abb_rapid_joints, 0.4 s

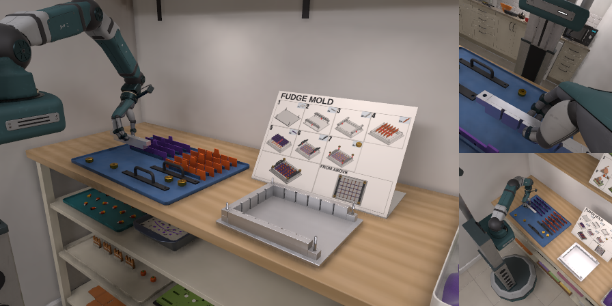R joints -26 69 66 85 -147, 495 179 932, 2 -35 -94, -100 -1 -2, 14, tips 15 33 124, 23 62 125, 7 62 125. Torso joints 780. Base. Camera -267 -925 1309, 73 60 -33, 63 -77 0
MoveAbsJ [-26.1,69.0,66.4,85.3,-147.4], vmax, fine, tool0;
g_MoveTo 14.2;
Set_thumb [15.1,33.0,124.1];
Set_index [23.2,62.3,125.0];
Set_middle [6.6,62.2,125.2];
Set_torso [779.8];
Set_base [0.0,0.0,0.0];

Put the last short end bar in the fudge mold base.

MoveAbsJ [-21.4,61.0,77.7,77.7,-136.9], vmax, fine, tool0;
g_MoveTo 0.5;
Set_thumb [18.1,57.7,114.3];
Set_index [21.6,50.4,121.1];
Set_middle [5.6,49.2,119.4];
Set_base [0.1,0.0,0.0];
